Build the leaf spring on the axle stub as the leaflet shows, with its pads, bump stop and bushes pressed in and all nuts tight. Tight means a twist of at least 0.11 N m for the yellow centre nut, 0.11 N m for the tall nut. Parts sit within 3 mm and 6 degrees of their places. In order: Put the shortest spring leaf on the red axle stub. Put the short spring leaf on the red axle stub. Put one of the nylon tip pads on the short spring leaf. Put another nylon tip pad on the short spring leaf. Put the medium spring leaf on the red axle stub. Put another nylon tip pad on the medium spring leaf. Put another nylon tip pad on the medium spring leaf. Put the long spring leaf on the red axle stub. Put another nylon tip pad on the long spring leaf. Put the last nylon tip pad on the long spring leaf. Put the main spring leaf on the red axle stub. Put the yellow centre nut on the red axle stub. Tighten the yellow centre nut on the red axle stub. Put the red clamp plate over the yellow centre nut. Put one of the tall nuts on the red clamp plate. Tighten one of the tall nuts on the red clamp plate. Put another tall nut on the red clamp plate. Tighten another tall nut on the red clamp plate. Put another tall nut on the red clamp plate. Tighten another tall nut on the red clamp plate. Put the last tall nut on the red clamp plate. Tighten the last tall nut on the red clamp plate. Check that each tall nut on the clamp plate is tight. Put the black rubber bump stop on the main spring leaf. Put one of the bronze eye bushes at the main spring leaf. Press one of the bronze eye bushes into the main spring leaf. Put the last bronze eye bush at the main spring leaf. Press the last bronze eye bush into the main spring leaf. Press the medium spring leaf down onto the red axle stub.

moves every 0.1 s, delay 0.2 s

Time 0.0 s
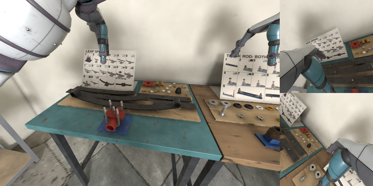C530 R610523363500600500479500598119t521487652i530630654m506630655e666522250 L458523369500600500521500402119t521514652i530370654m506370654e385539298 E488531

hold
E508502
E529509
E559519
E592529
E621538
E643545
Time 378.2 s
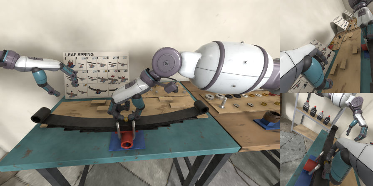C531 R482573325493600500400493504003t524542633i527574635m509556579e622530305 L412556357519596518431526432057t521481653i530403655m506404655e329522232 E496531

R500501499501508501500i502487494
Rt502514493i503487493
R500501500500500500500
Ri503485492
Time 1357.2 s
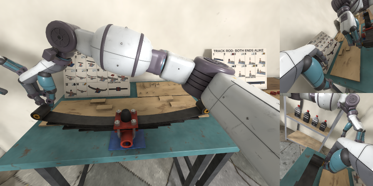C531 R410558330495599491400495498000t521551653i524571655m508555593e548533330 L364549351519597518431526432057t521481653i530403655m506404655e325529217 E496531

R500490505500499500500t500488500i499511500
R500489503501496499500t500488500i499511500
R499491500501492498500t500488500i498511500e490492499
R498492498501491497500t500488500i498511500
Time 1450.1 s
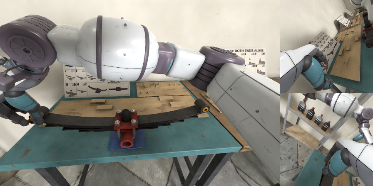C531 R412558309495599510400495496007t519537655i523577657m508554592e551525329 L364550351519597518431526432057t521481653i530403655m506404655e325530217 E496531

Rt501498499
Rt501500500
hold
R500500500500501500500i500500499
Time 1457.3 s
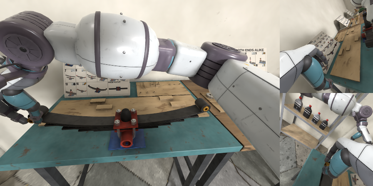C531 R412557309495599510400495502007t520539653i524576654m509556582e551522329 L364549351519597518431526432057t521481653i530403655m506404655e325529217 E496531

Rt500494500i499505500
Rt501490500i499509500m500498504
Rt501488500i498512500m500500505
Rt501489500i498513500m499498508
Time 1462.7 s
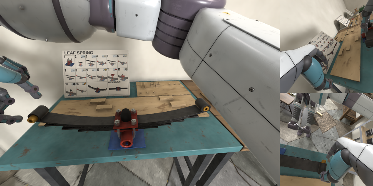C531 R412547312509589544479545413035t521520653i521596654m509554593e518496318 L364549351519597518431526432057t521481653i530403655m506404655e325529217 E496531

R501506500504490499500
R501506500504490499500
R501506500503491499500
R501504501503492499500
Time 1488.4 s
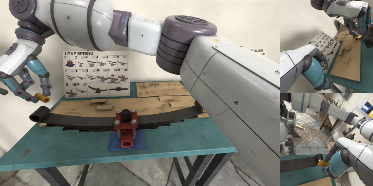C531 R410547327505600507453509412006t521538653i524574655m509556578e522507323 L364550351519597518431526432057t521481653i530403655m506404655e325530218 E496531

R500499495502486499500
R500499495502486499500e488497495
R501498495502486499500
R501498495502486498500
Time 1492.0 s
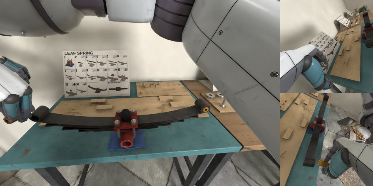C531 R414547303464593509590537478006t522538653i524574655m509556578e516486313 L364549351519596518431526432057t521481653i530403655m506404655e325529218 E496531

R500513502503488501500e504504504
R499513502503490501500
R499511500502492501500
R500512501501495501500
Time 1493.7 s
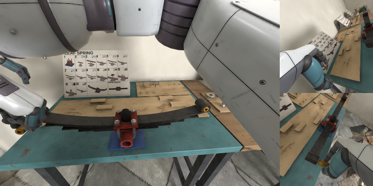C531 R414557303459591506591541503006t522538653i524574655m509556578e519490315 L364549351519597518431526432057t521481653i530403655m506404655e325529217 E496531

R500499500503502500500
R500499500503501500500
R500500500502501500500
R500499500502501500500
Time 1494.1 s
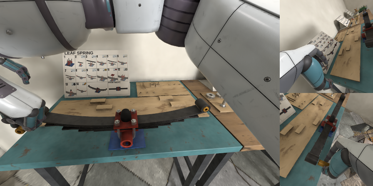C531 R414557304459590511591541502006t522538653i524574655m509556578e518489314 L364549351519597518431526432057t521481653i530403655m506404655e325529217 E496531

R500499501
hold
hold
hold
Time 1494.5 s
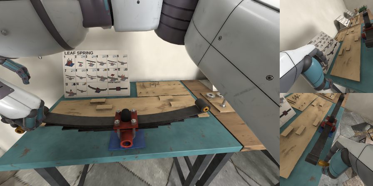C531 R414557304459590514591541502006t522538653i524574655m509556578e518488314 L364549351519597518431526432057t521481653i530403655m506404655e325529217 E496531

R501501500501501500500
hold
R501500500
hold
hold
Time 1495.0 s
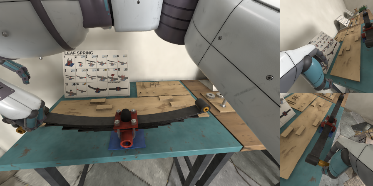C531 R414557304459590515591541502006t522538653i524574655m509556578e518488314 L364549351519597518431526432057t521481653i530403655m506404655e325529217 E496531

hold
R500500501
R500500502
R500500502
R500500502
R500500502
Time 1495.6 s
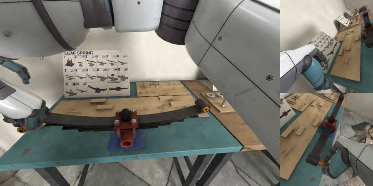C531 R414557305459590515591541502006t522538653i524574655m509556578e518488314 L364549351519597518431526432057t521481653i530403655m506404655e325530217 E496531

hold
hold
hold
hold
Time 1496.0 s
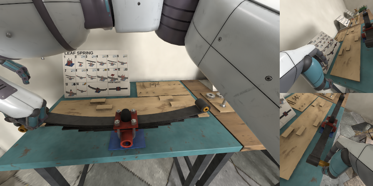C531 R414557305459590515591541502006t521538653i524574655m509556578e518488314 L364549351519597518431526432057t521481653i530403655m506404655e325529217 E496531

R500500501
R500500502
R501499503
R501499502
R501500502t500510497i502490497
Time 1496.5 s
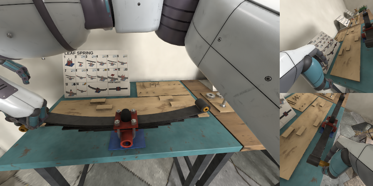C531 R414557306459590515591541502006t521538653i524574655m509556578e518488314 L364549351519597518431526432057t521481653i530403655m506404655e325530217 E496531

R500500501
hold
hold
hold
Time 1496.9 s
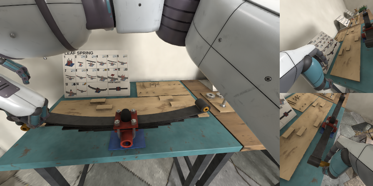C531 R414557306459590515591541502005t520539653i524574655m509556578e518489314 L364549351519597518431526432057t521481653i530403655m506404655e325529217 E496531

R500500501
hold
R499500502t503510498i501490497e501497499
R499499503
hold
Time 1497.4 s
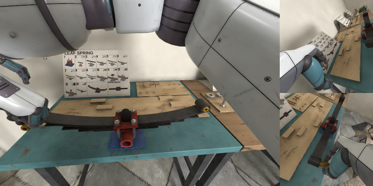C531 R414557307459590515591541502005t520539653i525574655m509556578e518489314 L364549351519597518431526432057t521481653i530403655m506404655e325530217 E496531

R500500501
hold
R500500501
hold
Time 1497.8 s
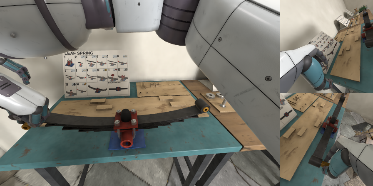C531 R414558308459590515591541502005t521539653i524574655m509556578e518488314 L364549351519597518431526432057t521481653i530403655m506404655e325530217 E496531

hold
hold
hold
hold
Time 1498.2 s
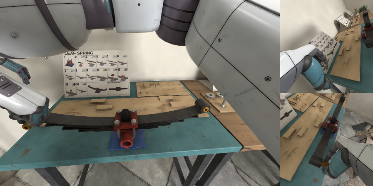C531 R414558308459590515591541502005t521539653i524574655m509556578e518488314 L364549351519597518431526432057t521481653i530403655m506404655e325530217 E496531

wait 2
R500499501
R500498502
hold
R500499502
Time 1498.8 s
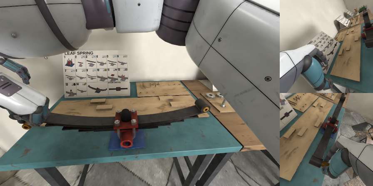C531 R414557308459590515591541502005t521539653i524574655m509556578e518488314 L364549351519597518431526432057t521481653i530403655m506404655e325530217 E496531

hold
hold
hold
R500500500t501505499i501495499
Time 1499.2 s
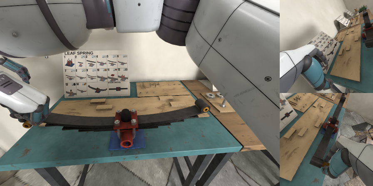C531 R414557309459590515591541502005t521539653i524574655m509556578e519488314 L364549351519597518431526432057t521481653i530403655m506404655e325530217 E496531

Rt501500500i500499500
Rt500499500i500501500
Rt500499500
Rt500499500i500501500
Ri500501500
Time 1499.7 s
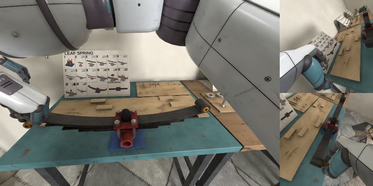C531 R414557309459590515591541502007t521538653i524575655m509556578e518488314 L364549351519597518431526432057t521481653i530403655m506404655e325530217 E496531

Rt500495500i499505500m500500501
Rt500492500i499509500m500500502
Rt500489500i498512500m500499508
Rt500489500i498512500m500497510
Rt500489500i498512500m500498509
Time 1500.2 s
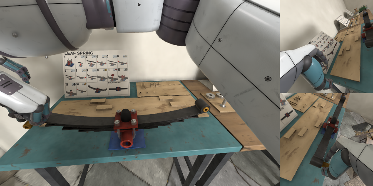C531 R414557309459590515591541502014t521533653i523580655m509556579e519488314 L364549351519597518431526432057t521481653i530403655m506404655e325530217 E496531

Rt500489500i499511499m500500507
Rt500488500i500511499
Rt500488500i500511500
Rt500488500i500511500m500501501
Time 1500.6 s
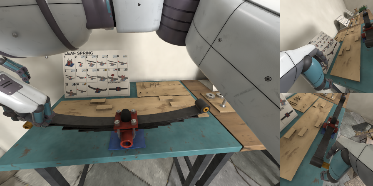C531 R414557309459590515591541502034t521520653i521596655m509553590e519488314 L364549351519597518431526432057t521481653i530403655m506404655e325530217 E496531

Rt500488500i500511500
Ri500509500
hold
hold
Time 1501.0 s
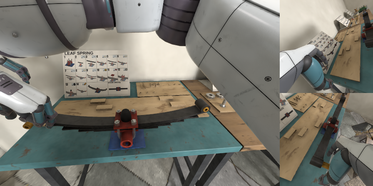C531 R414557309459590515591541502056t521505653i521610655m509554593e519488314 L364549351519597518431526432057t521481653i530403655m506404655e325530217 E496531

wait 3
R500500499
R500498499
R500496498
R500495498500501500500
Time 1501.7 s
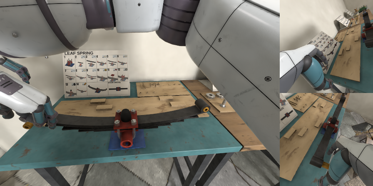C531 R414557309459590515591541502064t521500653i521615655m509554593e518488314 L364549351519597518431526432057t521481653i530403655m506404655e325530217 E496531

R500495498499503499500
R499495499499506498500
R499495500498508497500
R499495500498510497500e491496495
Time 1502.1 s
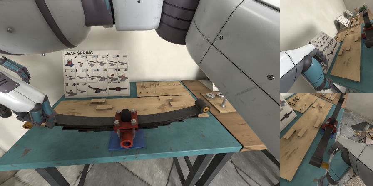C531 R414555308460590515591541500064t521500653i521615655m509554593e518488314 L364549351519597518431526432057t521481653i530403655m506404655e325530217 E496531

R499495501498511497500
R498495500498510497500
R498495500497510497500
R498495500497510497500
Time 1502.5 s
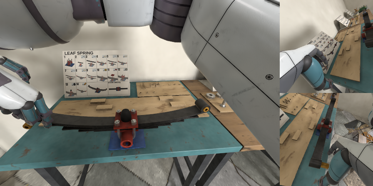C531 R414553308466592518592537486064t521500653i521615655m509554593e515486312 L364549351519597518431526432057t521481653i530403655m506404655e325530217 E496531

R499497501497510498500e493498497
R499499502498510498500
R499500502498511498500
R499501502497511498500
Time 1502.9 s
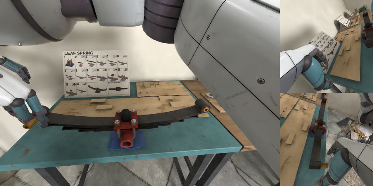C531 R413551308473594519590532471064t521500653i521615655m509554593e511487311 L364549351519597518431526432057t521481653i530403655m506404655e325530217 E496531

R498501503497510499500
R498501503497510499500e496503500
R499501502497510499500
R499500502497510498500
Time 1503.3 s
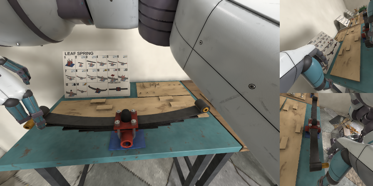C531 R413552309478596519585528456064t521500653i521615655m509554593e509488311 L364550351519597518431526432057t521481653i530403655m506404655e325530217 E496531

R499501502497510498500
R499501502497511499500e497502500
R499501502497511499500
R499499502497510499500
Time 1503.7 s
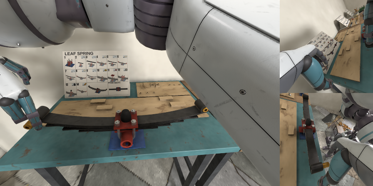C531 R413552310483597518578524443064t521500653i521615655m509554593e507490311 L364550351519597518431526432057t521481653i530403655m506404655e325530218 E496531

R499500502497510498500
R499500502497510498500e498515506
R499501503498511499500
R499502503497511499500
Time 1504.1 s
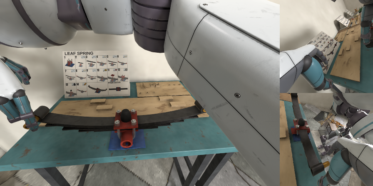C531 R412552311488598516569520430064t521500653i521615655m509554593e506491311 L364549351519597518431526432057t521481653i530403655m506404655e325530217 E496531

R499501502497510498500
R498501501497510498500
R498500502498510499500
R499500503497511499500
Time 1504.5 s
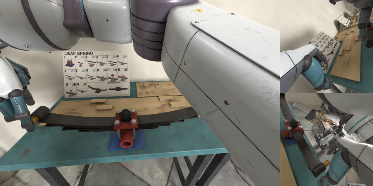C531 R412553312493599513557515420064t521500653i521615655m509554593e505496313 L364550351519597518431526432057t521481653i530403655m506404655e325530217 E496531

R500500503497511499500
R500501503497510499500
R499501502497510499500
R499501502497510499500
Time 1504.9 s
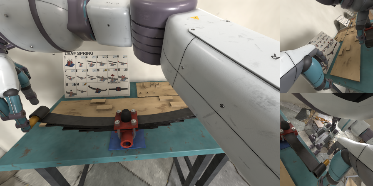C531 R412553312497599511544511411064t521500653i521615655m509554593e506498314 L364550351519597518431526432057t521481653i530403655m506404655e325530217 E496531

R499501502497511499500e504513506
R500503502497511500500
R500505502497510500500
R500504502497510500500
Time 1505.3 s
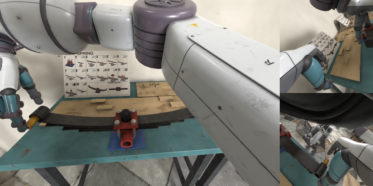C531 R412553313500600507530507405064t521500653i521615655m509554593e507501316 L364549351519596518431526432057t521481653i530403655m506404655e325530218 E496531

R500504501497510500500
R500504502497510501500
R500504502498508501500
R500505501499505500500
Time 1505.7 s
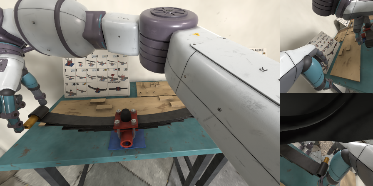C531 R412554313501600503516502401064t521500653i521615655m509554593e510505318 L364549351519596518431526432057t521481653i530403655m506404655e325529217 E496531

R499506500499503500500
R499506500
R500505500
hold
